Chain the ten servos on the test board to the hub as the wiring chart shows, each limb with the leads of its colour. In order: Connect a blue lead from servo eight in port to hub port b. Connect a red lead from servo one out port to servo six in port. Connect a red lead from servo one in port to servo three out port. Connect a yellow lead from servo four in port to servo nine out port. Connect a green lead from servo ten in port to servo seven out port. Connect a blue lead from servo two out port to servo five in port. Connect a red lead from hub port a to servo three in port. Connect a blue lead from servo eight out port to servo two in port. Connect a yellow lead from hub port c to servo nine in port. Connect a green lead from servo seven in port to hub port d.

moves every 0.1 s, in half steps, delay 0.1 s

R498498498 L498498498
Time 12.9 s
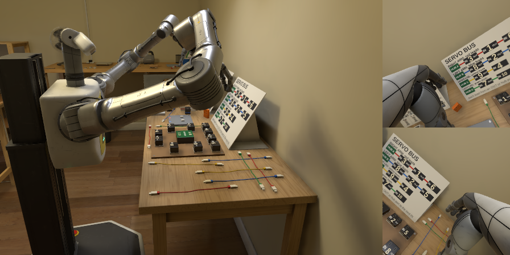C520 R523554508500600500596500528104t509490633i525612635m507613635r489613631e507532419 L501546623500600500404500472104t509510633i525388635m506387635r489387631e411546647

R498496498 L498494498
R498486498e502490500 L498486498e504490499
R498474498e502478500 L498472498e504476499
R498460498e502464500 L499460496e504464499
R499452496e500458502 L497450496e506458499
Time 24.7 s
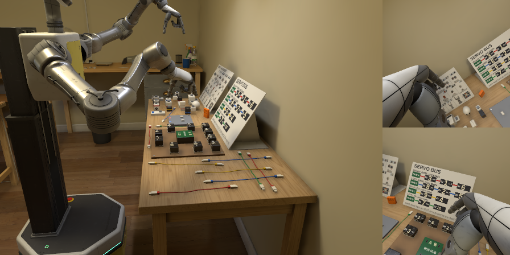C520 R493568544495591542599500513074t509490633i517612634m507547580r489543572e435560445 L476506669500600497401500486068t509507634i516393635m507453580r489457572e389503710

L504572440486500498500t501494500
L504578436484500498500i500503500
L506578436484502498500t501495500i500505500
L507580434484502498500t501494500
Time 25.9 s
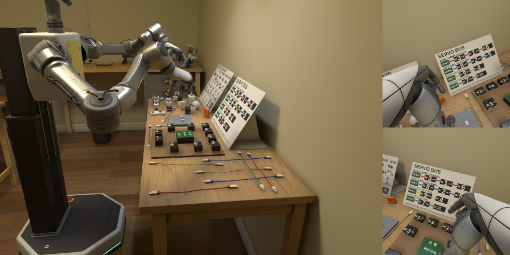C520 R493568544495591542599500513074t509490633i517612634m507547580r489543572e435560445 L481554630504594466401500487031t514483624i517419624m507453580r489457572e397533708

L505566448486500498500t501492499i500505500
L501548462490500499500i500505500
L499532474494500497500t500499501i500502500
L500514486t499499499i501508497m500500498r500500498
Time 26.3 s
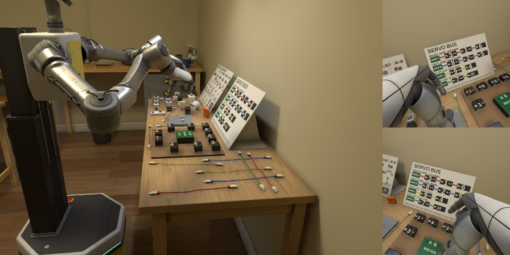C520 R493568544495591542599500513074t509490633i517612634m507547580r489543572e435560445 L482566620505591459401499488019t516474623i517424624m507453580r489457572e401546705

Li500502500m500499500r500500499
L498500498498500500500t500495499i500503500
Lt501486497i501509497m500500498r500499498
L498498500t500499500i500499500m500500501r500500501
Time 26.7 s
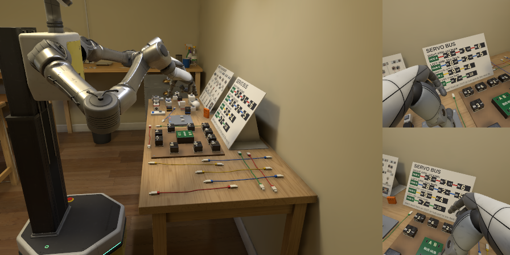C520 R493568544495591542599500513074t509490633i517612634m507547580r489543572e435560445 L483568618505591458401500488015t516471622i518428623m507453580r489457571e401549704

Lt500498500i500502500m500501500r500500501
Lt499506501i499494502m500500502
Lt499504501
hold
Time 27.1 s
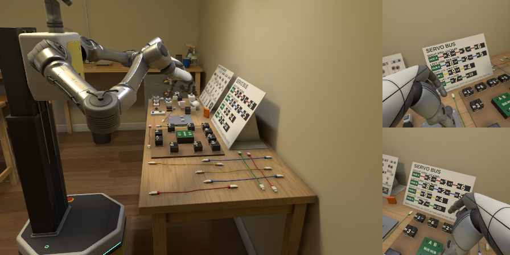C520 R493568544495591542599500513074t509490633i517612634m507547580r489543572e435560445 L483568618505590458401500488014t516471622i518427623m507453580r489457571e401549704

hold
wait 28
R493502509498502500500t500504500i499494501 L496498512e491490509
R487506523496502499500t501507501i499490501 L495498526
R476514547494504501500t502509501i500489501 L492498549
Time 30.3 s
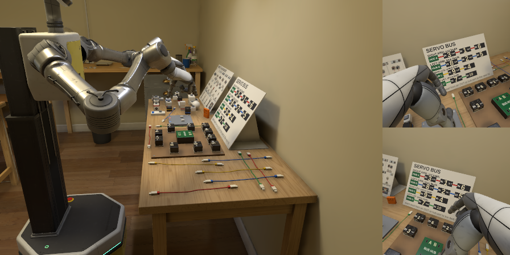C520 R492568545495591541599500512068t509493633i516608635m507547580r489543572e436560447 L483568620505590458401500488016t516472622i518426623m507453580r489457571e399547705

R469520565490506501500t501510500i500490500 L489498569
R459528583486510500500t502510500i500490497 L486498589
R456532593484510500500t502510497i500490494 L485500601
R453534599484510500500t502510493i500490491 L484500607
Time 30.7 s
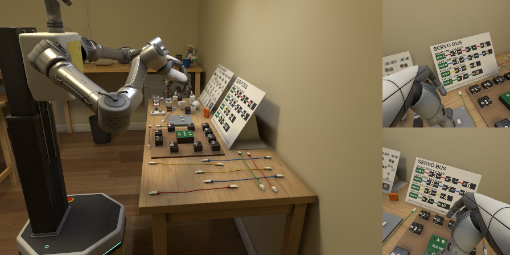C520 R487573556496593536600501508050t511504634i516594635m507547580r489543572e443563457 L481568632505590458401500488016t516472622i518426623m507453580r489457571e390544711

R453534599484510500500t502510490i500491491 L484498607
R453534599484510500500t502509491i500491494e542506623 L484498605
R453532597484510500500t502509495i501491498e546474613 L484498605
R453532595486510500500t502508498i501495500e549440607 L484498605
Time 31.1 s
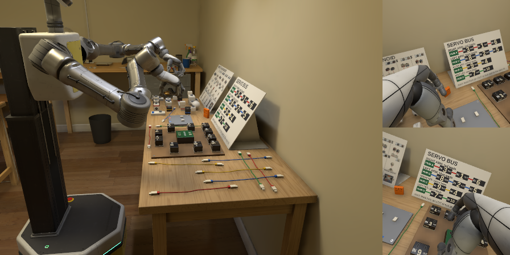C520 R477581578499597524600502499028t514519623i517580623m507547580r489543572e455565487 L478568657505590458401500488016t516472622i518426623m507453580r489457571e370532718

R454534593486510500500t501506500i501495500e544426609 L485498603
R456536593486510502500t501504500i501495500e535424618 L485498603
R456538589486510502500t501504500i500496500e524422622 L483498603
R459548583486508500500t499499499i500496499e512428621 L483498603
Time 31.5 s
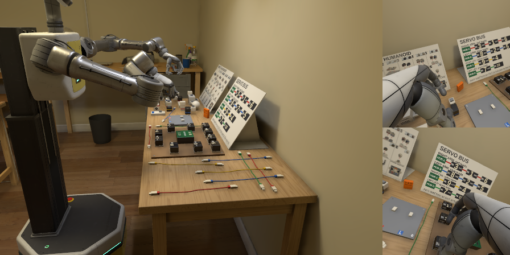C520 R469588596500599515600501492018t516526622i518573623m507547580r489543572e461554504 L475568676505590458401500488016t516472622i518426623m507453580r489457571e361524719

R462558576488508500500t500507498i501489496m500500498r500501498e503430613 L485496603
R467572566490508501500t500503500i500501500m499500500r500501500e492444608 L486496591
R472578557490506501500t500506499i500497499m500500499r500500499e483460603 L488496577
R476578547492504501500t500499501i499506502m500500501r500499501e477492586 L491498555
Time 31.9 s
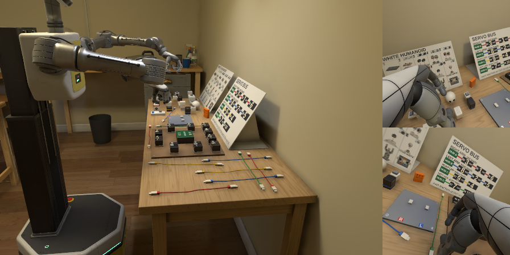C520 R461600612500600505599500486009t517531621i519566621m507547579r489544570e462540528 L473568697506590457401500488016t516472622i518426623m507453580r489457571e356519719

R479568540496504501500e476520563 L492498533
R484548528 L496496514
R488530517500502500500 L498496502
R493514505
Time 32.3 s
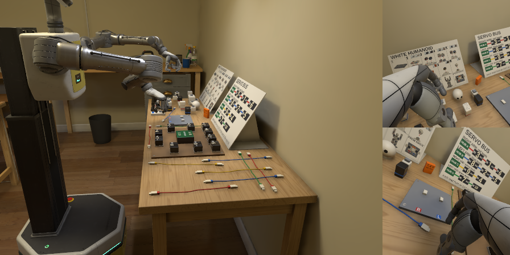C520 R457615620500600500598500483013t516530622i518572623m507547580r489543571e458541542 L471568706505590458401500488016t516472622i518426623m507453580r489457571e355519719

hold
hold
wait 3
R498496498 L496494497
hold
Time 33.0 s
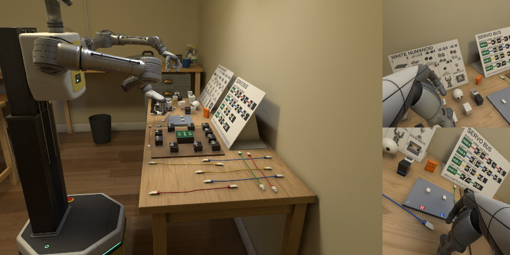C520 R457617621500600500598500482013t516530622i518572623m507547580r489543571e457543544 L471568706505591458401500488016t516472622i518426623m507453580r489457571e355519719

hold
L497498496
R498498498
hold
R502502502
